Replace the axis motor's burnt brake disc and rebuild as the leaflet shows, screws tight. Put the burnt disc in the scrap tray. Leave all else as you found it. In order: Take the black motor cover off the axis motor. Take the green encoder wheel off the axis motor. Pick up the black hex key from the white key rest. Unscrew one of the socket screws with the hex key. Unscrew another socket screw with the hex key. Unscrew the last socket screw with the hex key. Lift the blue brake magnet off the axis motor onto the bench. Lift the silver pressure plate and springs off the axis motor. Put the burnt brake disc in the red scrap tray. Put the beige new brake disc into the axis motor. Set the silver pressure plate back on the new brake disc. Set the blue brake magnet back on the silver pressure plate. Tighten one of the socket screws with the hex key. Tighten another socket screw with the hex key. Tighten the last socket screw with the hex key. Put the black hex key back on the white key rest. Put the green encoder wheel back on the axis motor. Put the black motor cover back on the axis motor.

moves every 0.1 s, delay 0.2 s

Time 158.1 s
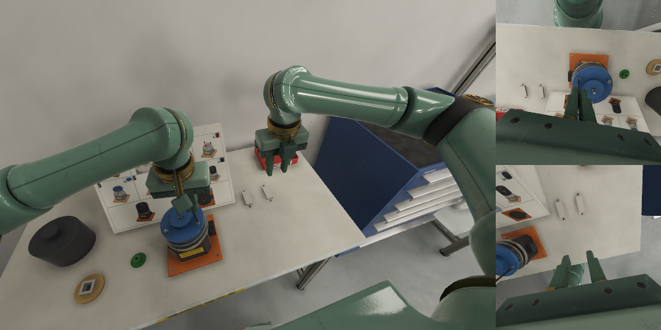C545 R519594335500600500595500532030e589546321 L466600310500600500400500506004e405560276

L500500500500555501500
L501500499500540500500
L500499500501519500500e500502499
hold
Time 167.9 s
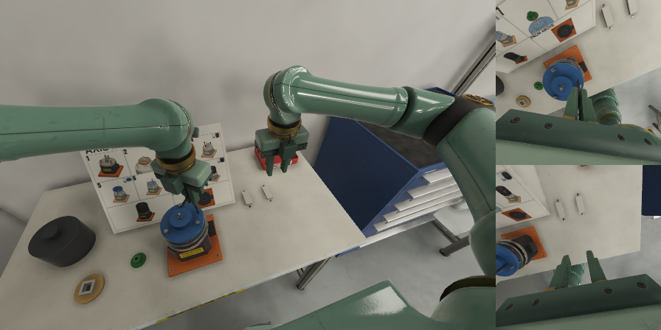C545 R519594335500600500595500532030e589546321 L466600316500600500594500465004e406530279

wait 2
L500501499
L500502499
L500503500
L500503500
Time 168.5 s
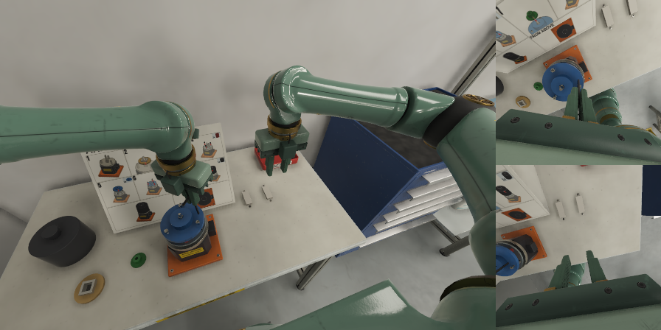C545 R519594335500600500595500532030e589546321 L466600316500600500594500465004e406530279

L500504500
L500504499
L500503499
L500502500
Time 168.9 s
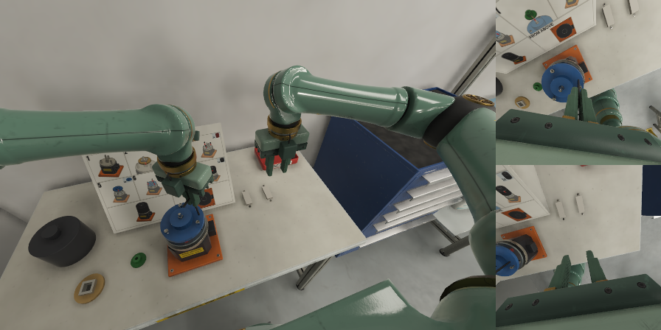C545 R519594335500600500595500532030e589546321 L466602316500600500594500465004e406531279

L500503500
L500503499
L500503499
L500503500
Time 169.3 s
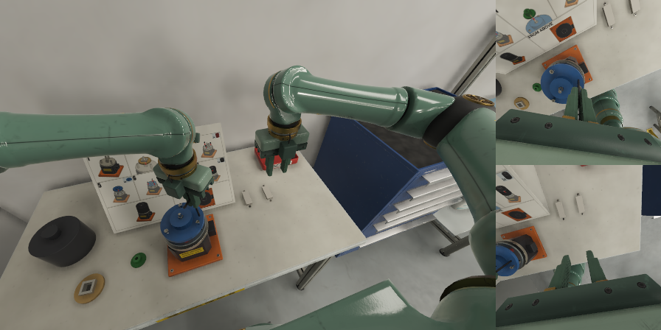C545 R519594335500600500595500532030e589546321 L466603316500600500594500465004e406532280

hold
L500499500
hold
hold
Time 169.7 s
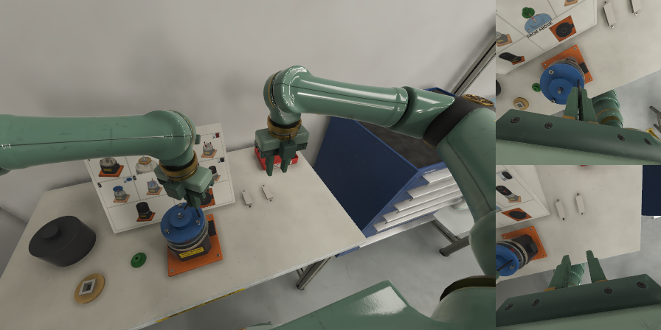C545 R519594335500600501595500532030e589547321 L466604316500600500594500465004e406532280

L500500499
hold
hold
L500488499
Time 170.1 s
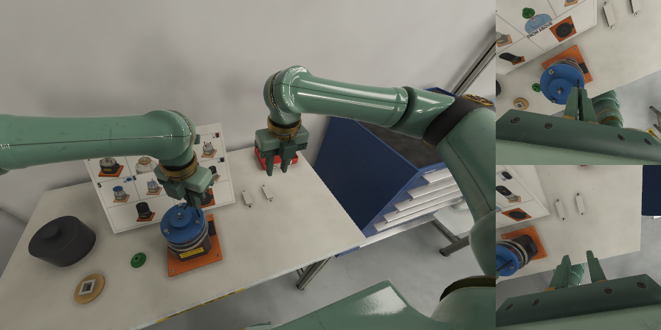C545 R519594335500600500595500532030e589546321 L466604316500600500594500465004e406532280

L500478498
L501482490
L501493482
L500499486
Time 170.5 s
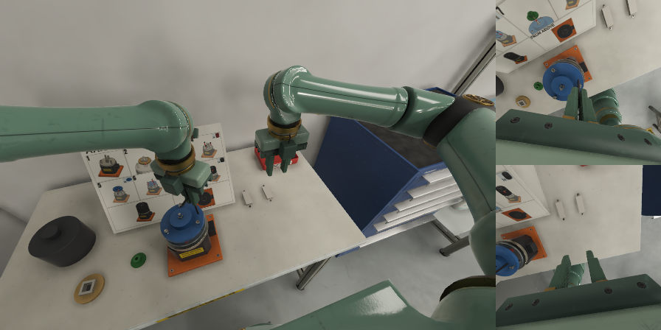C545 R519594335500600500595500532030e589546321 L466598314500600500594500465004e405528279

L500500494
L500500499
hold
L500499500500504500500
L500500499500521500500
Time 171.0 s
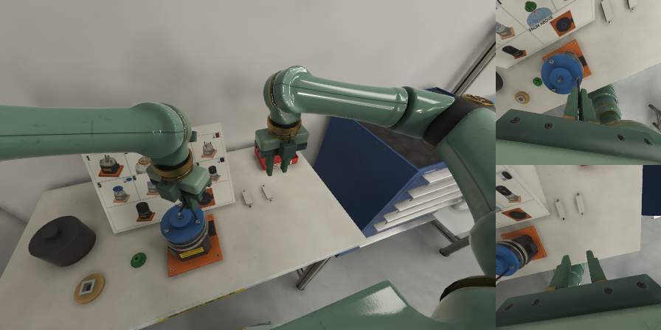C545 R519594335500600500595500532030e589546321 L466598311500600500594500465004e404527278

L499500499500540500500
L499501500501550500500
L499501500501552500500
L500501500500553501500
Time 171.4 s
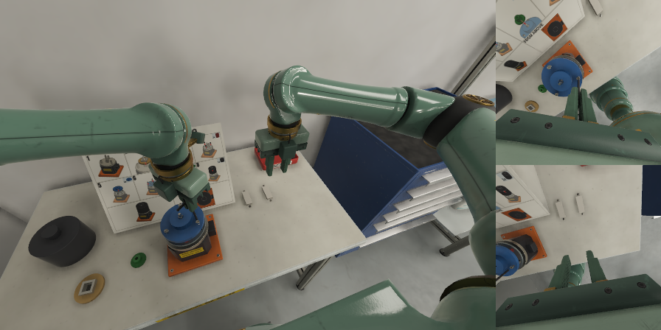C545 R519594335500600500595500532030e589546321 L466598310500600500580500439004e403530278

L500501500500552501500
L501501500501553500500e498521499
L500501500501552500500
L500501500501552500500
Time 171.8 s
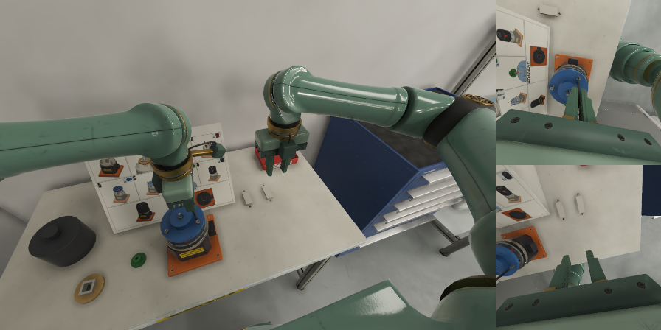C545 R519594335500600500595500532030e589546321 L466599311500600500507500400004e402540278

L500501501500552501500
L500501500501553501500
L500501500501552500500e502521498
L500501500501552500500
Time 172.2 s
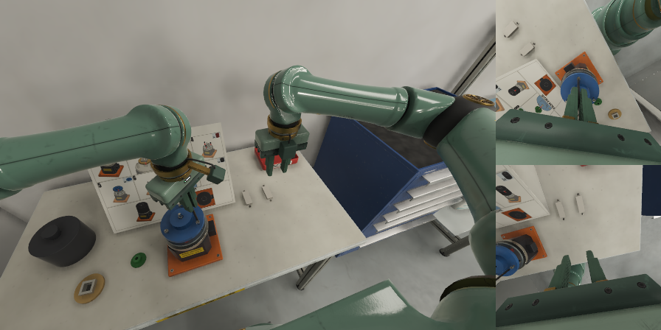C545 R519594335500600500595500532030e589546321 L466599311500600500444500417004e402545278

L501501500500553501500
L501501500501553501500
L501501500501552500500e505520498
L500501499500552500500
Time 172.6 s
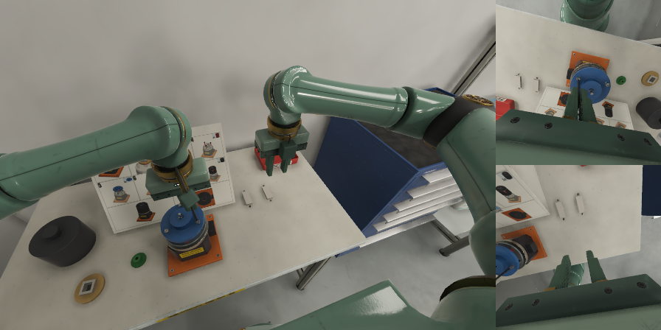C545 R519594335500600500595500532030e589547321 L466600311500600500401500488004e404555277

L500501499500549501500
L500501499500532500500
hold
hold
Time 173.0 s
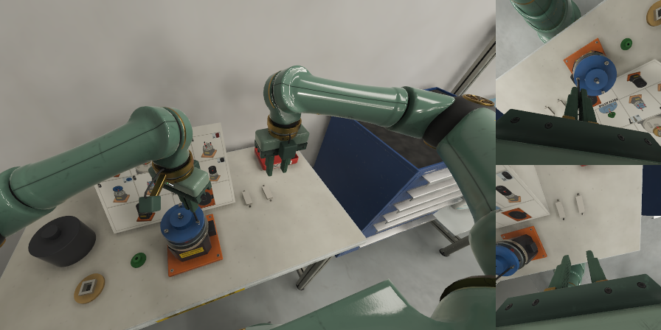C545 R519594335500600500595500532030e589546321 L466600311500600500413500550004e405560276

hold
L501500500
L501501499
L501503499
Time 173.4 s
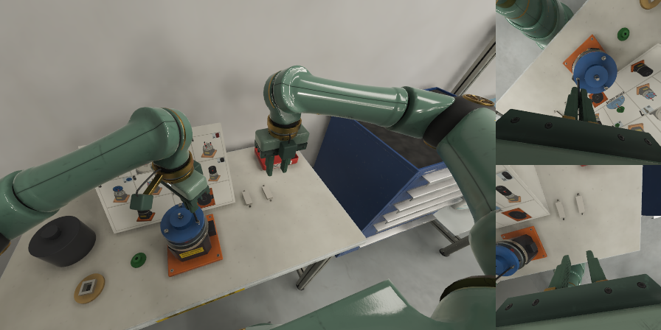C545 R519594335500600500595500532030e589546321 L466600311500600500419500559004e405561276

L500503499501500500500
L500503499
hold
L500502500500497500500
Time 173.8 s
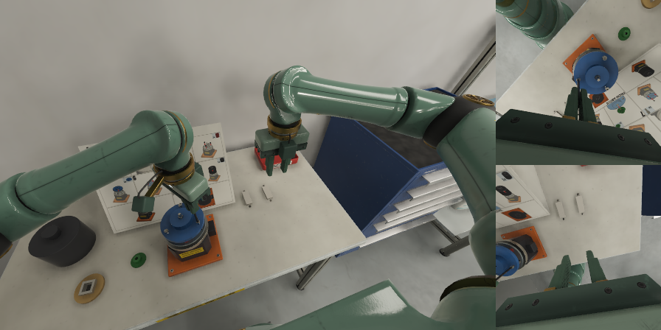C545 R519594335500600500595500532030e589546321 L466602311500600500419500559004e405562275

L500502500499492500500
L500502499500491500500
hold
hold
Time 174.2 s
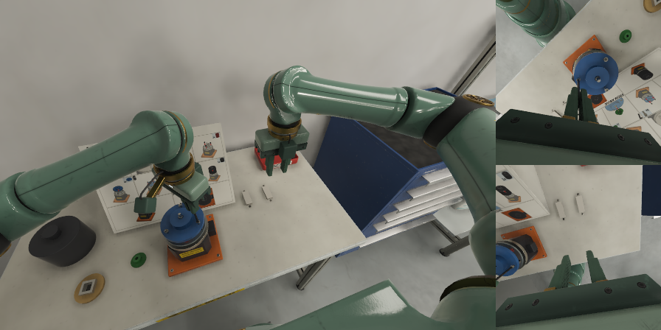C545 R519594335500600500595500532030e589546321 L466602311500600500415500552004e405562276

hold
L499486499
L498472499499498500500e497478505
L493471496499486500500e492473502
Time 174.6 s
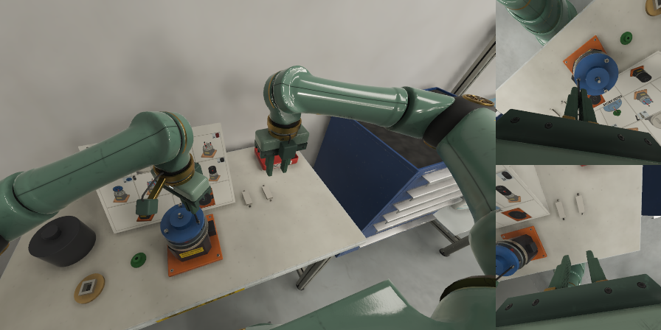C545 R519594335500600500595500532030e589546321 L466600311500600501414500551004e405560276

L487480492499471500500e484475496
L481489488500458500500
R497500499500500500505 L477493486499452500500
R484499494 L475495486499448500500
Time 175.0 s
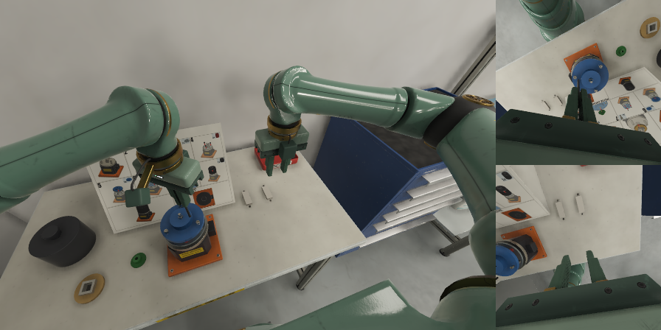C545 R519594335500600500595500532030e589547321 L462591308500600501402500517004e399549275

R468499489500500500506 L475495486499447500500
R455499485 L475495486500447500500
R449500483500500500507 L475495486500448499500e478484479
R446500481 L475496486499448499500
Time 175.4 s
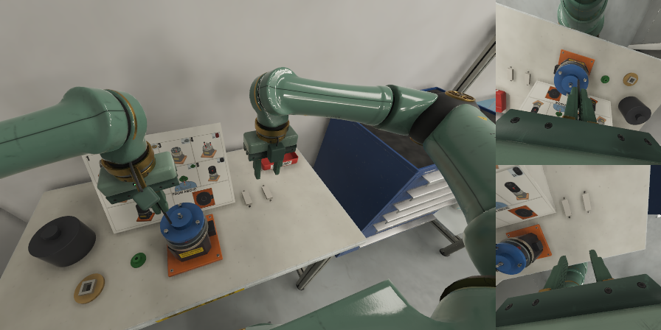C545 R507594331500600500595500532042e579546324 L451589302500600501416500445004e389539267

R446499482501500500507e447499507 L476496486499448500500
R447499482e447500503 L476495486499448500500
R447500482500500501507e448500499 L476495486499448500500
R446499482e447499495 L476495486499448500500
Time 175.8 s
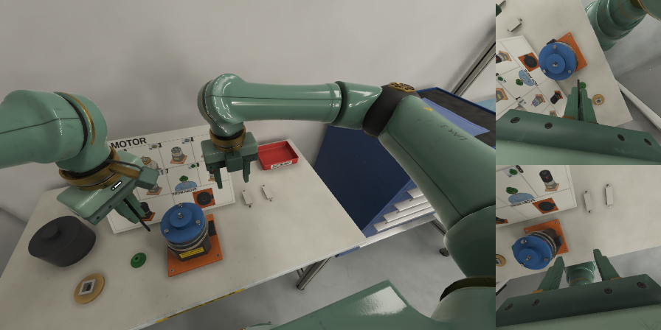C545 R486594323501600501595499532056e557544327 L441587296500600501476501403004e381533258

R447500482500500501507e447501491 L476495486500448500500
R449506483 L476495486500448500500
R453514484501499501500 L475495486500447500500
R468523489 L476495486499448500500
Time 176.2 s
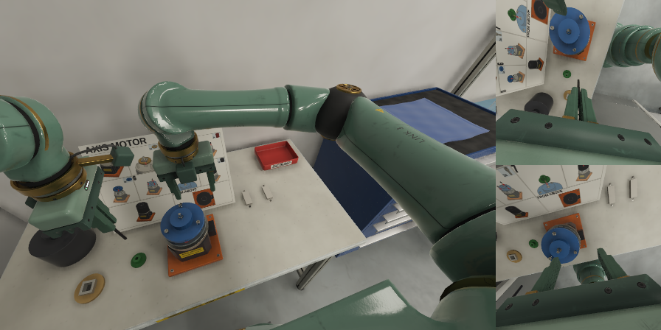C545 R464595316501600500595499532070e535545324 L431586291500600501550501413004e375527246

R484527495 L476495486500448499500
R496519499 L476495486500447500500
R500508500 L476495486500448500500
L477495486499449500500
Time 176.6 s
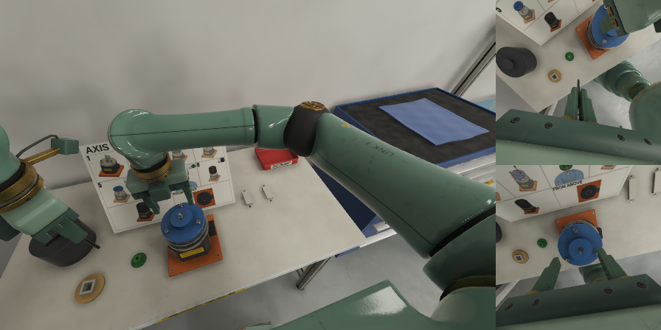C545 R455604313501600500594499533070e527549320 L423584285501600501592500462004e371524237

L479496488499455500500
L487497493500472500500
L495499497500489500500
hold
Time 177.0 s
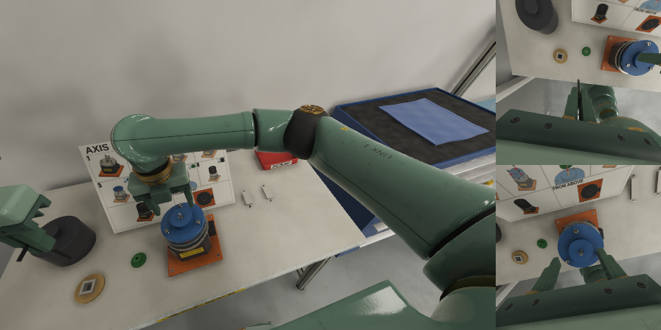C545 R455605313500600500594500533070e527551320 L413582280500600500595500531004e368522224

hold
L501499500
hold
R502505498
R504515497
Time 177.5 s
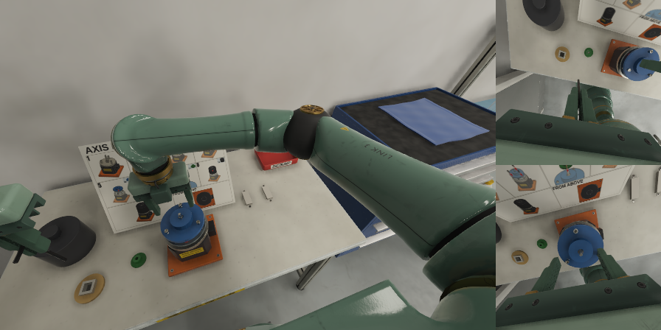C545 R455605313500600500594500533070e527551320 L413582280500600500595500532004e368522224

R504522497500499500500
R503523498
R502521499e502516497
R501517499e500516496
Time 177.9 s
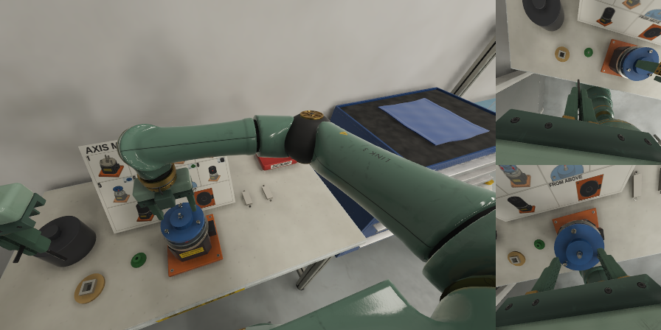C545 R456611312500600500594500534070e528556319 L413582280500600500595500532004e368522224

R501511499e500510497
hold
hold
hold
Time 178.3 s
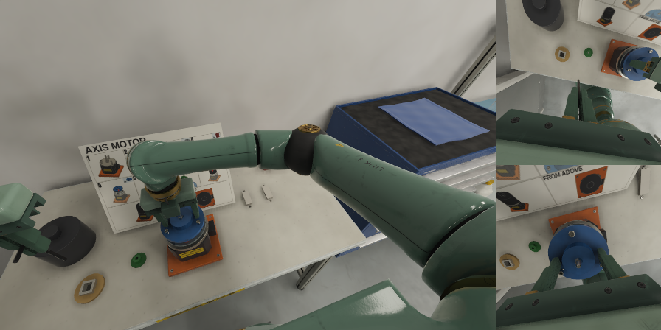C545 R456618312500600500594500534070e528560318 L413582280500600500595500532004e368522224

R500500500500500500460
R500500500500500500460
R500499500500500500460
R500499500500500500490
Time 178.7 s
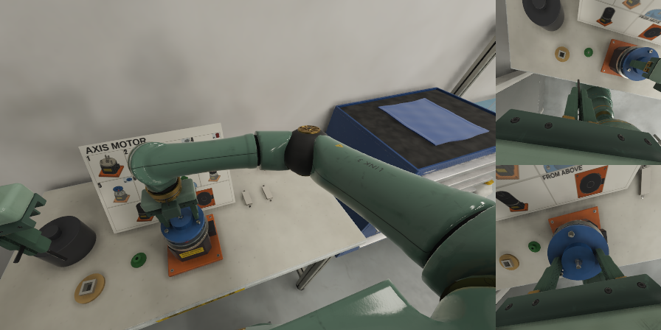C545 R456618312500600500594500534056e528560318 L413582280500600500595500532004e368522224

R500498500500500500490
R500495500500500500490
R500492500
R500489500
R500489499
hold
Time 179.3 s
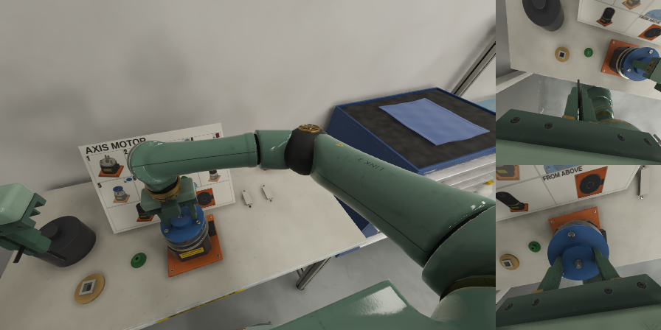C546 R456617312500600500594500533056e528560318 L413582280500600500595500532004e368522224

R500492499
R500493500
hold
hold
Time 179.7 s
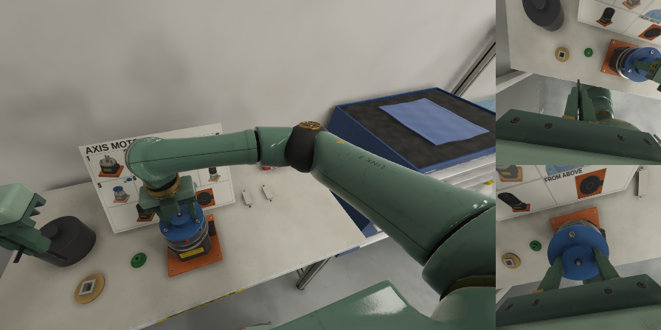C546 R456615312500600500594500534056e528558319 L413582280500600500595500532004e368522224

hold
hold
R500479499
R501462499
R507451500
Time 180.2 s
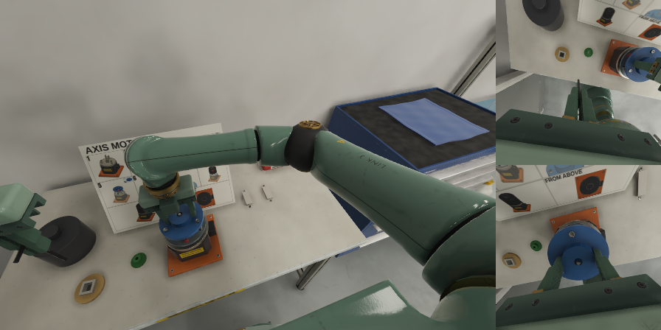C546 R456613312500600500594500534056e528557319 L413582280500600500595500532004e368522224

R517454501
R534468503e531482513
R548485504e547494514
R556496505
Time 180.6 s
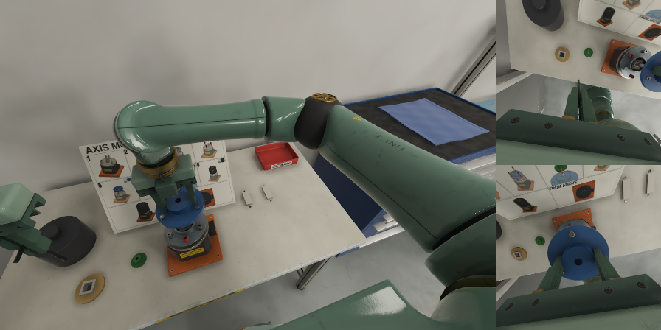C545 R463596313500600501594500534056e535545324 L413582280501600500595499532004e368522224

R557497505
R557497504
R557497504
R557497505e557502495
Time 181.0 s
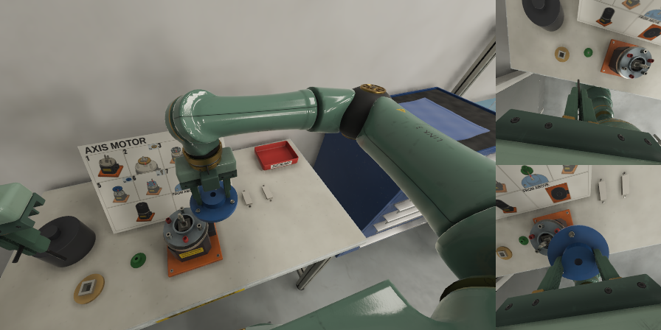C546 R486596315500600501594500534056e557545327 L413582280500600500595500532004e368522224

R558496505
R557497504
R556497504
R556501504
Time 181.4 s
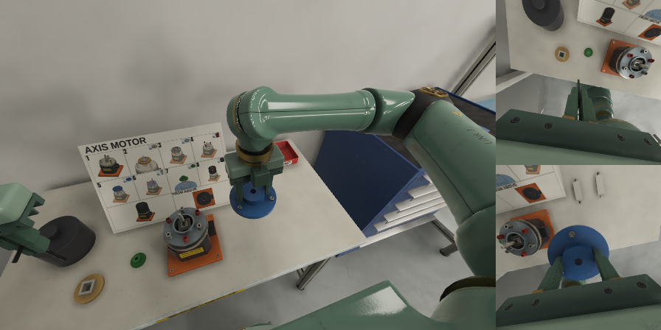C546 R509596317500600501594500534056e581545324 L413582280500600500595500532004e368522223

R556505504
R554514504
R550523504
R541534503
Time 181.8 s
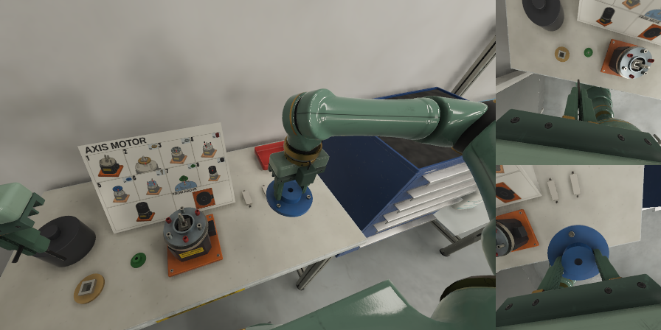C546 R531599320500600501594500534056e603547313 L413582280500600500595500532004e368522224

R530542502
R517548500
R509551499
R504551499
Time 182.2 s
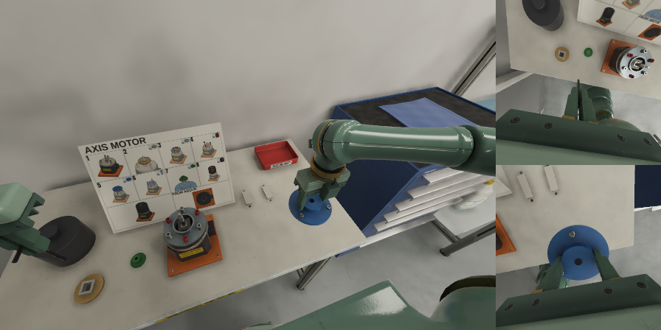C545 R544617321500600501594500534056e613553303 L413582280500600500595500532004e368522224

R502550499
R501546498
R500537498
R500524498
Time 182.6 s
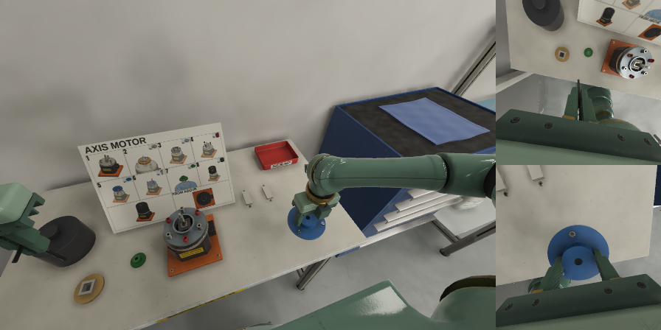C546 R545639321500600500594500533056e611563302 L413582280500600500595500532004e368522224

R500514499
R500509499
R500507499
R499503499
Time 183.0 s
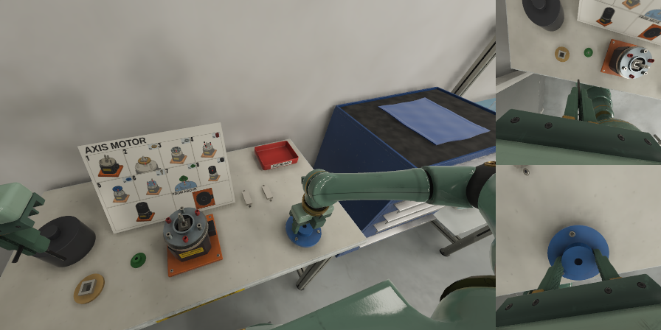C546 R545648321500600500594500533056e609566301 L413582280500600500595500532004e368522224

hold
L500500500
hold
R500496500
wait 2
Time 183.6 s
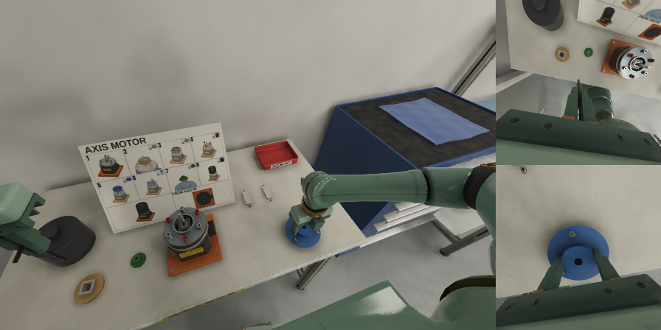C545 R545649322500600500594500533056e609567302 L413582280500600500595500532004e368522224

hold
hold
R500500499500500500514
hold
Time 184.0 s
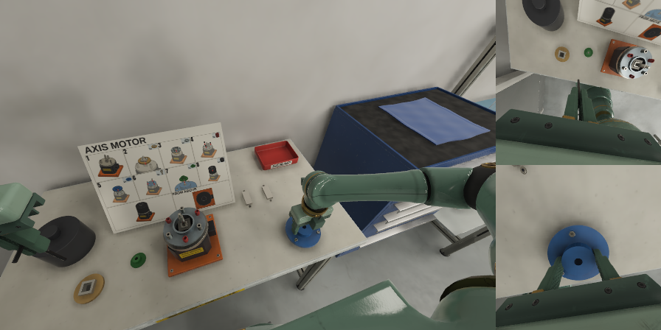C545 R545649322500600500594500533056e609567301 L413582280500600500595500532004e368522224

R500500499
hold
R500496499
R500483499
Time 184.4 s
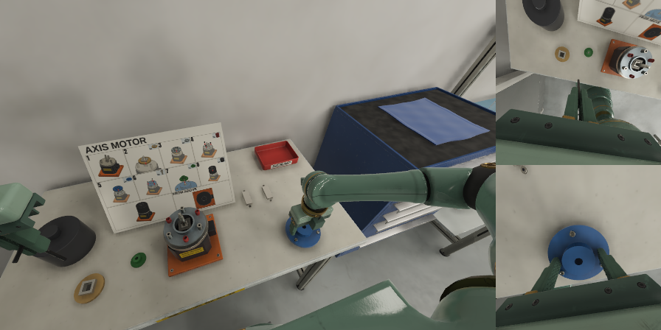C545 R545649322500600500594500533070e609567302 L413582280500600500595500532004e368522224

R499469499
R500457500
R498450500
R495447500
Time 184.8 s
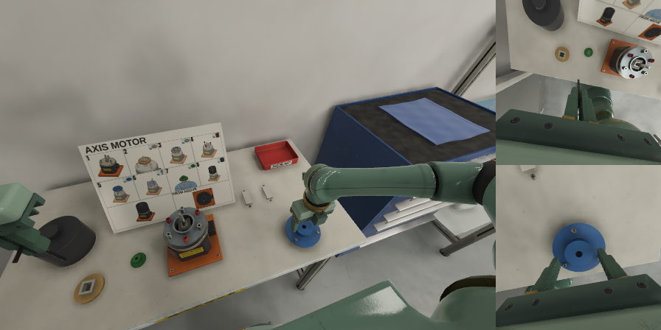C545 R544638321500600501594500533070e611562302 L413582280500600500595500532004e368522224

R490449498
R482451498
R472455497
R463463496
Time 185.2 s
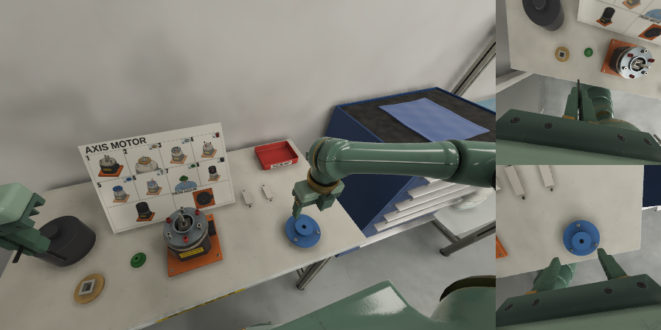C545 R541617321500600501594500534070e611555305 L413582280500600500595500532004e368522224

R455471495
R451482495
R448489495
R447495495
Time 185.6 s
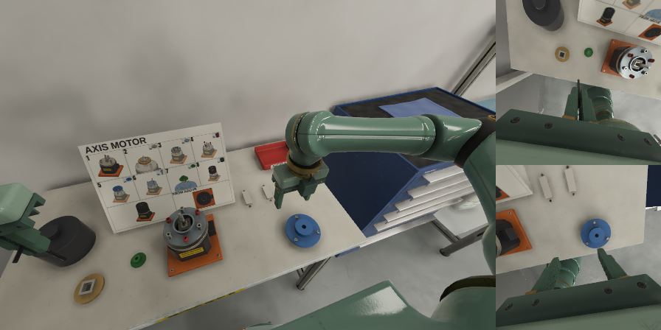C545 R523605319500600501594499533070e596551317 L413582280500600500595500532004e368522224

R447498495
R447500494500501501500
R447500494
R447499494e447502506
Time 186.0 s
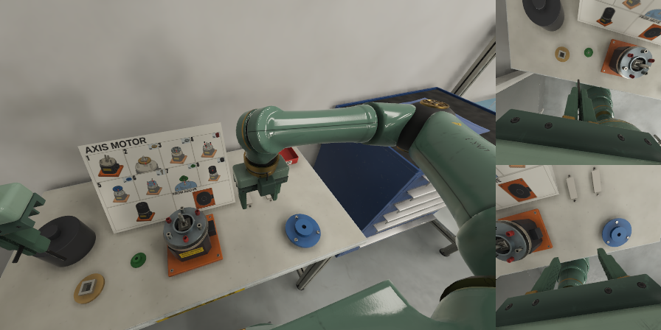C545 R502604317501600500594499533070e573550325 L413582280500600500595500532004e368522224

R447499495e447503502
R447500494e448502498
R447500494e447502494
R448500495
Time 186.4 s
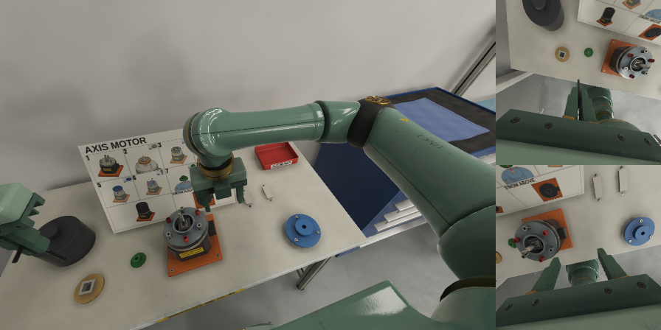C545 R480603314501600500595499533070e551550326 L413582280500600500595500532004e368522224

R450500495
R460500496
R471500497
R486500499
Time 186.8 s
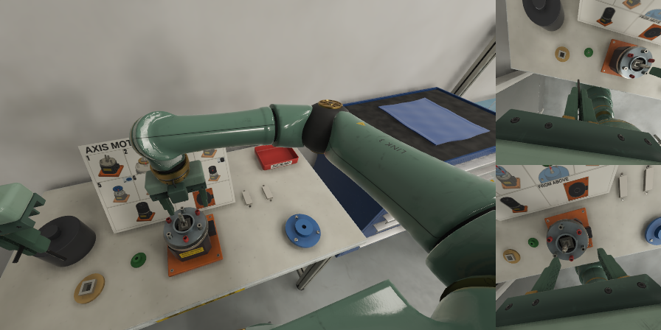C545 R460604312501600500595499533070e531550322 L413582280500600500595500532004e368522224

R496500500
hold
hold
R500516500
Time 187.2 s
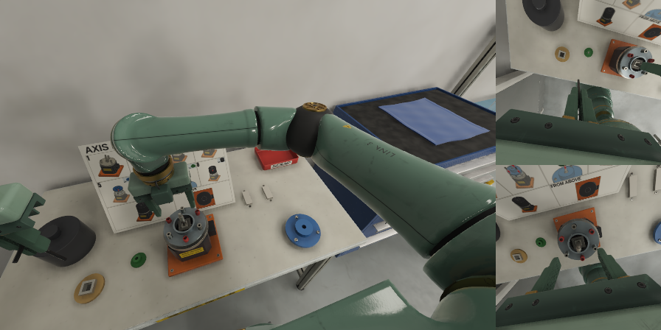C545 R456604312500600500595500533070e528550321 L413582280500600500595500532004e368522224

R501532501500499500500
R501541500e501530493
R501539501e501529492
R501532499e500523493
